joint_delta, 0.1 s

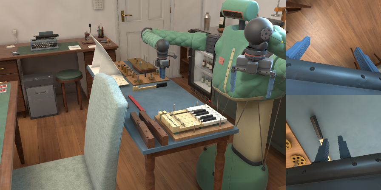R joints 94 53 -87 136 -84 92 -97, 528 -156 915, 0 0 -100, 0 100 0, 23. L joints 149 82 -122 91 97 -116 48, 597 752 1165, 1 0 -100, -64 77 0, 110. Torso joints 524. Camera 1269 1499 1557, -31 -86 -39, -94 35 -2

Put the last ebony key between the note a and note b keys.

R481552496508480499456500 L499500499499500501499500
